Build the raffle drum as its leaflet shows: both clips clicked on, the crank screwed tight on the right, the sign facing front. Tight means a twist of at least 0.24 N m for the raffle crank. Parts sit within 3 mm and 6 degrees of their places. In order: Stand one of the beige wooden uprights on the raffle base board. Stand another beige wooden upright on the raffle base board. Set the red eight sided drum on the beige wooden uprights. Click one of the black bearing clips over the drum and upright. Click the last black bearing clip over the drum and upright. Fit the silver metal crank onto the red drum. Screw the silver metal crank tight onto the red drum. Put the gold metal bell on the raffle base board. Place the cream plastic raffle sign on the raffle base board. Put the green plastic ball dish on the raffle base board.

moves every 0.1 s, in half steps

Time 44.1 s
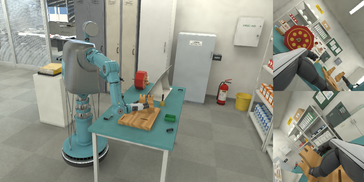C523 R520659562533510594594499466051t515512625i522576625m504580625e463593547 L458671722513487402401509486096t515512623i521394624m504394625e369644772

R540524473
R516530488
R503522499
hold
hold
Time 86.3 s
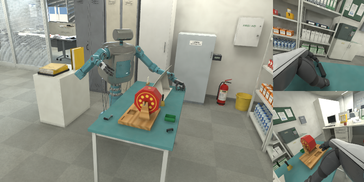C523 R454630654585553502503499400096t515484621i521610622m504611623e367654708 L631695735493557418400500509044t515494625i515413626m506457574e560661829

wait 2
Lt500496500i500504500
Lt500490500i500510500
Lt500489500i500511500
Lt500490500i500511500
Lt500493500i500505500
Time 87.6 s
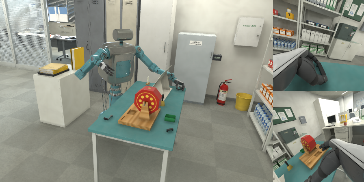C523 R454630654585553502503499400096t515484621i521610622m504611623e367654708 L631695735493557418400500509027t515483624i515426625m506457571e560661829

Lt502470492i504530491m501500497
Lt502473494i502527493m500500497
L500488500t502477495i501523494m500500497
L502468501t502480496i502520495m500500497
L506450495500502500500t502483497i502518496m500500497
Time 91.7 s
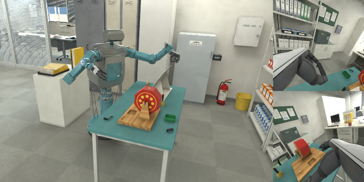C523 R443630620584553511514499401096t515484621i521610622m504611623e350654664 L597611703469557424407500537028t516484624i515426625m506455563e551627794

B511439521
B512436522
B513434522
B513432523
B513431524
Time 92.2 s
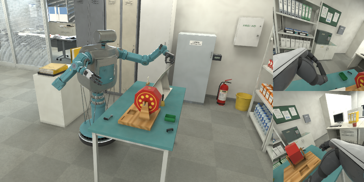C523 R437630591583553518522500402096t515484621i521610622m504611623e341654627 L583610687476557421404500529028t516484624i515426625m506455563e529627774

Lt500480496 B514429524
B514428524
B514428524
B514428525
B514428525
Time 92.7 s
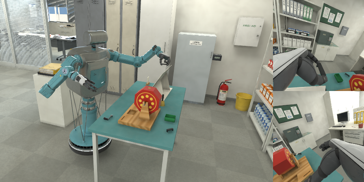C523 R432630559581553526531499405096t515484621i521610622m504611623e333654586 L569610668483557419402500520028t515484624i515426625m506455563e507627749

B514429524
B514430523
B513431523
B513433523
B513435523
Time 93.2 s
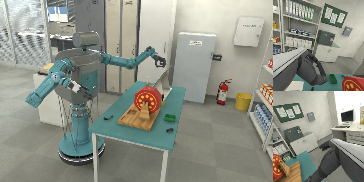C523 R431630527578553533539500408096t515484621i521610622m504611623e330654545 L557610648491557418401500511028t515484624i515426625m506455563e489627724

B512437522
B511440520
B510443519
B510447518
B510451517
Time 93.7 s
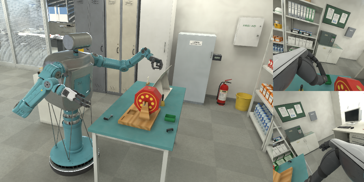C523 R433630500575553539546500411096t515484621i521610622m504611623e330654510 L548610630497557418400500503028t515484624i515426625m506455563e475627701

B509454515
B507458514
B506463513
B506467511
B505472510
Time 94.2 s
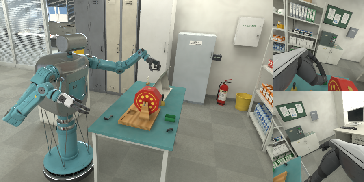C523 R435630482573553543551499414096t515484621i521610622m504611623e332654487 L544610618501557418400500498028t515484624i515426625m506455563e466627684

B504477508
B503482506
B503487504
B502492503
hold
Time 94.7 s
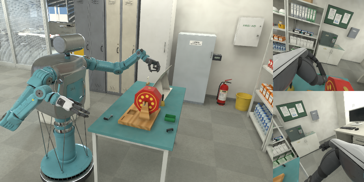C523 R436630475572553545553500415096t515484621i521610622m504611623e333654477 L542610613503557418400500496028t515484624i515426625m506455563e463627678

hold
hold
hold
L499504497
L497522489500506500500
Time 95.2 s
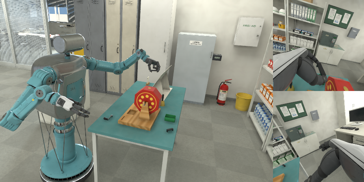C523 R436630475572553545553500415096t515484621i521610622m504611623e333654477 L542611613503557418400500496028t515484624i515426625m506455563e463627678

L495544475500514500500
L493568460500524500500
L491584453500528500500
L489594448500530500500
L489594448500530500500
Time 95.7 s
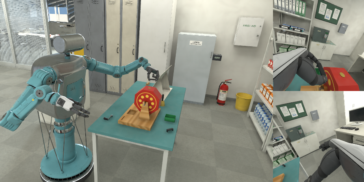C523 R436630475572553545553500415096t515484621i521610622m504611623e333654477 L539629603486557419401500517028t515484624i515426625m506455563e462636672

L489590453500528500500
L492584460500522500500
L495566475500512500500
L499544491
L500522500
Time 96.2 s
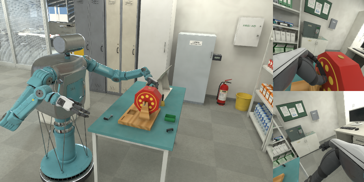C523 R436630475572553545553500415096t515484621i521610622m504611623e333654477 L537648595473557422405500532028t515484624i515426625m506455563e462642665

L500508500
hold
hold
L500502500
L499506502502500501500
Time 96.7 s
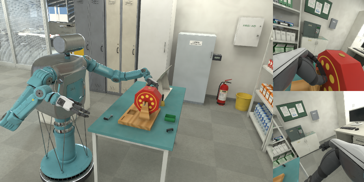C523 R436630475572553545553499415096t515484621i521610622m504611623e333654477 L537649595474557422405500532028t515484624i515426625m506455563e462643665

L499510502
L499512502502498501500
L500512500
L500512500
L500512500
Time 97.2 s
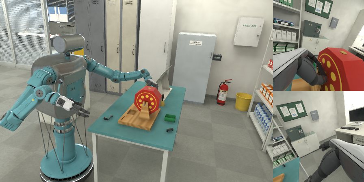C523 R436630475572553545553500415096t515484621i521610622m504611623e333654477 L537652595474558423405499531028t515484624i515426625m506455563e461644665

L500510500
L500510500
L500512500t502479496
L500512500
L500512500
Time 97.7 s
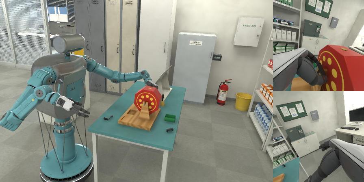C523 R436630475572553545553499415096t515484621i521610622m504611623e333654477 L537655595474558423405499531028t515484624i515426625m506455563e460645665

L500510500
L500510500
hold
hold
L500500500500500500500
hold
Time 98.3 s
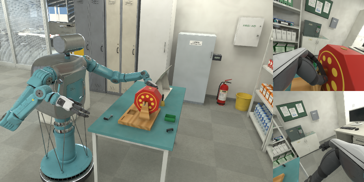C523 R436630475572553545553500415096t515484621i521610622m504611623e333654477 L537655595474557422405500531028t516484624i515426625m506455563e460645665

Lt500477495i502521495
hold
L500500500
Lt501478496i503521495
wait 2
Lt501484497i502515497
Lt500495500i500504500
Lt500501500i500499500
Lt500501500i500499500
Lt500502500i500498500
Lt500502500i500498500
Lt500506500i500493500m500501502
Lt500507500i500491500m500501506
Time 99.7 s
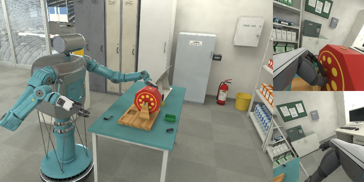C523 R436630475572553545553499415096t515484621i521610622m504611623e333654477 L537655595474558422405500531034t515488625i515422626m506455563e460645665

Lt500504500i500493500m500502507
Lm500501507
L501498503m500500506
L506490514
L510480528
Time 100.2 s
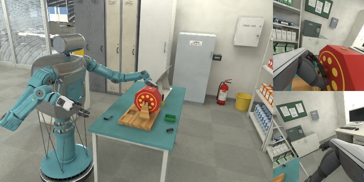C523 R436630475572553545553500415096t515484621i521610622m504611623e333654477 L537655596474558422405500531041t515492625i515415626m506457573e460645665

L512470537499500502500m500500501
L512464537
L510470530m500500501
L506478521
L503490511
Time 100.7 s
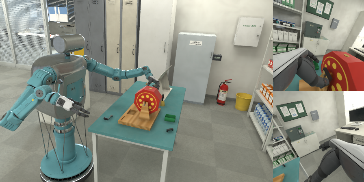C523 R436630475572553545553499415096t515484621i521610622m504611623e333654477 L540647604474557422405499531041t515492625i515415626m506456574e462640668

hold
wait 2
Ri499500500m500498500
Rt500501501i498499501m500479500
Rt500502502i496497501m501449486
Rt500505503i495496502m502439462
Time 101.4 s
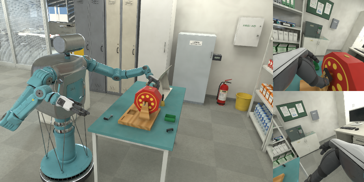C523 R436630475572553545553500415092t515484622i519608623m504575618e333654477 L540647605474557422405499531041t515492625i515415626m506456574e462639668

Rt500504502m502456454
Rm502481465
hold
Rm500498495
Ri499498500m500499498
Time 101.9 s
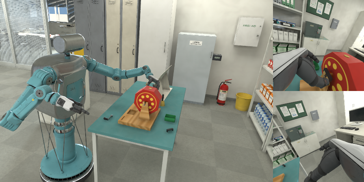C523 R436630475572553545553499415071t515488623i516604624m506544575e333654477 L540647605474557422405499531041t515492625i515415626m506456574e462639668

R501510490t500505501i499493501
R503524471500498500500t500511501i500488501
R505542451499498502500t500511501i500491500
R507556435499498502500t500513500
R508564425497496501500t500502500i500503499
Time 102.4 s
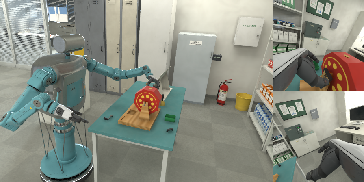C523 R437640463571554546555500416050t515502624i515590626m506543575e332656479 L540647605474557422405499531041t515492625i515415626m506456574e462639668

R508568421497496501500t500512500i500493500m500500498
R508570419499496502500t500503500i500499500m500501500
R508568419499498502500t500504500i500497500
R508568419497498501500t500506500i500495500m500500501
R508568421497498501500t501518499i501483499m500500497
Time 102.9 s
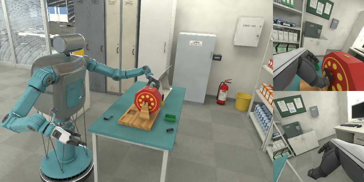C523 R439658442568555548558500418040t515509625i515585626m506544574e335657478 L540647605474557422405499531041t515492625i515415626m506456574e462639668

R508568421497498503500t500502500i500499500m500499500
R508568421499498504500t500494500i500505500
R509566423499498502500m500500502
R507560429497498501500
R504548445497498501500
